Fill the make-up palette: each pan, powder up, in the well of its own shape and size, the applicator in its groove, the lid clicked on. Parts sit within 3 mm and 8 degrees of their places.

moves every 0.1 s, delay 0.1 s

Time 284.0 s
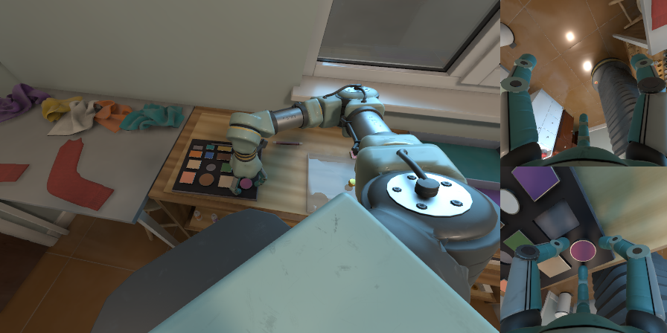C555 R495640330500600500539500408056t500467647i534518647m468518646e564577347 L336565240500600500520500598142t500582647i571459647m429459647e365528180 E466554

R526485508500504500500i494498500
R540487513500506500500i493498500
R554489518500507500500t500500499
R567492522500508500500
R574493524500508500500
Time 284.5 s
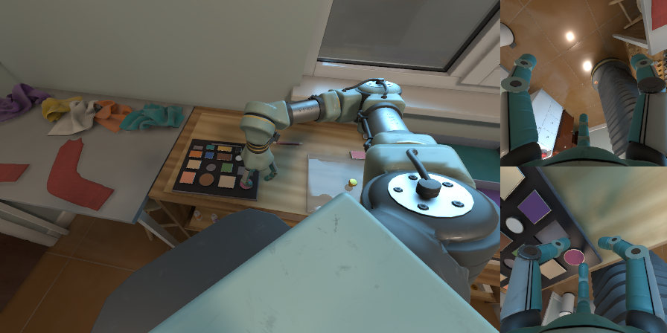C555 R508635335500600500533500406048t500468647i528516647m472516647e581571342 L336565240501600500520500598142t500582647i571459647m429459647e365529180 E466554

R578495525500509500500
R579496526500509500500
R579497526500509500500
R579498526500509500500
R579499526500509500500
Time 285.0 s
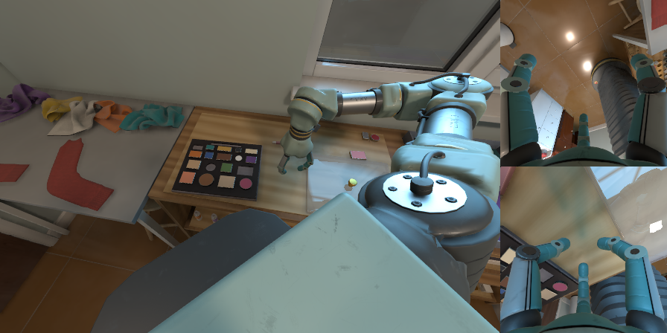C555 R538634345500600500521500402048t500468646i528516647m472516647e607559325 L336565240500600500520500598142t500582647i571459647m429459647e365529180 E466554

R579499526501509500500
R579500526501508500500
R579501526501508500500
R579502526500509500500
R576503525500509500500
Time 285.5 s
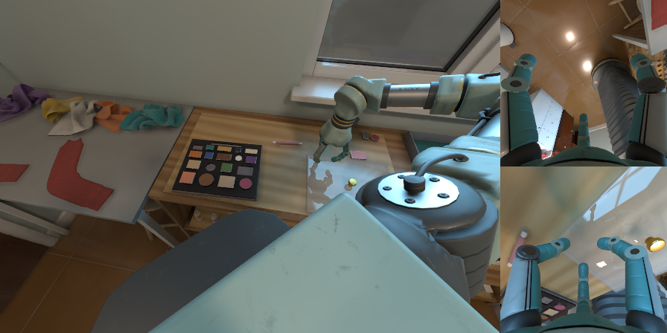C555 R569634356499600500510500400048t500468646i528516647m472516647e618547311 L336565240500600500520500598142t500582647i571459647m429459647e364528180 E466554

R572503523500509499500
R563504520501508499500
R552505516501508499500
R539505512501507500500
R527505508501506500500
